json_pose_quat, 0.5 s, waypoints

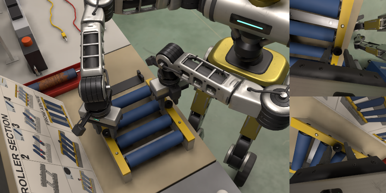R 520 -242 89, 0 0 -100, 25 -97 0, 39. L 327 -134 88, 0 0 -100, -86 51 0, 39. Camera 803 134 842, -48 -37 -79, -55 83 -5
{"right": {"position": [0.520, -0.242, 0.089], "rotation": [0.000, -0.992, -0.124, 0.000], "gripper": 0.039}, "left": {"position": [0.327, -0.134, 0.088], "rotation": [0.001, -0.496, 0.868, -0.002], "gripper": 0.039}}

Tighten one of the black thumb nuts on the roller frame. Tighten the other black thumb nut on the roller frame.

{"right": {"rotation": [0.000, -0.753, -0.658, 0.000]}, "left": {"position": [0.327, -0.135, 0.089], "rotation": [0.002, -0.897, 0.442, 0.000]}}
